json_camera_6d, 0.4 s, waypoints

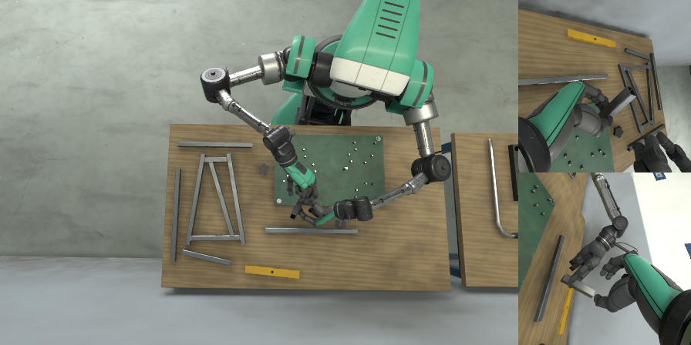R 133 76 919, -10 78 62, 92 31 -25, 40, tips 15 19 124, 24 74 125, 6 74 125, -10 40 66, -21 39 59. L 150 119 1009, -77 -44 45, 16 -83 -54, 14, tips 15 -32 123, 23 -61 125, 7 -60 125, -10 -43 56, -22 -42 51. Base. Camera 1200, 0 -12 -99
{"right": {"position": [0.133, 0.076, 0.919], "rotation": [0.391, -0.539, 0.746, 0.915, 0.312, -0.254], "gripper": 0.040, "thumb": [0.015, 0.019, 0.124], "index": [0.024, 0.074, 0.125], "middle": [0.006, 0.074, 0.125], "ring": [-0.010, 0.040, 0.066], "little": [-0.021, 0.039, 0.059]}, "left": {"position": [0.150, 0.119, 1.009], "rotation": [-0.614, 0.347, -0.709, 0.156, -0.828, -0.539], "gripper": 0.014, "thumb": [0.015, -0.032, 0.123], "index": [0.023, -0.061, 0.125], "middle": [0.007, -0.060, 0.125], "ring": [-0.010, -0.043, 0.056], "little": [-0.022, -0.042, 0.051]}, "base": [0.000, 0.000, 0.000]}

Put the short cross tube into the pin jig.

{"right": {"position": [-0.010, 0.072, 0.981], "rotation": [0.674, -0.619, 0.403, 0.735, 0.510, -0.447], "gripper": 0.040, "thumb": [0.015, 0.018, 0.124], "index": [0.024, 0.075, 0.125], "middle": [0.006, 0.075, 0.125], "ring": [-0.010, 0.041, 0.065], "little": [-0.021, 0.039, 0.060]}, "left": {"position": [0.267, 0.163, 1.032], "rotation": [-0.845, 0.237, -0.479, -0.048, -0.926, -0.374], "gripper": 0.000, "thumb": [0.017, -0.058, 0.112], "index": [0.022, -0.046, 0.119], "middle": [0.006, -0.048, 0.119], "ring": [-0.010, -0.043, 0.056], "little": [-0.021, -0.041, 0.051]}, "base": [0.000, 0.000, 0.000]}
